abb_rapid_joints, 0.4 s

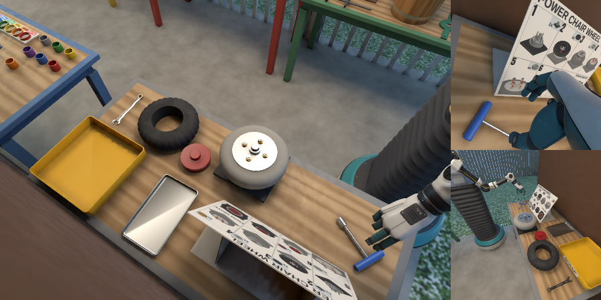R joints 31 1 75 -22 -76 37, 594 -301 170, 0 0 -100, 79 -62 0, 60, tips 15 9 124, 24 84 125, 6 84 125, -10 40 66, -21 39 60. Torso joints 462. Base. Camera 917 -585 887, -46 -23 -86, -42 91 -1
MoveAbsJ [31.4,0.9,74.9,-21.7,-76.3,37.2], vmax, fine, tool0;
g_MoveTo 60.2;
Set_thumb [15.1,9.1,124.2];
Set_index [24.2,84.2,125.0];
Set_middle [5.9,84.4,125.4];
Set_ring [-10.2,40.1,65.9];
Set_little [-21.5,38.9,59.8];
Set_torso [462.3];
Set_base [0.0,0.0,0.0];

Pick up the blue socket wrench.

MoveAbsJ [29.8,0.8,64.8,-23.3,-65.6,42.0], vmax, fine, tool0;
g_MoveTo 59.9;
Set_thumb [14.7,9.7,123.9];
Set_middle [6.7,84.2,125.3];
Set_little [-21.2,39.0,59.9];
Set_base [0.0,0.1,0.0];
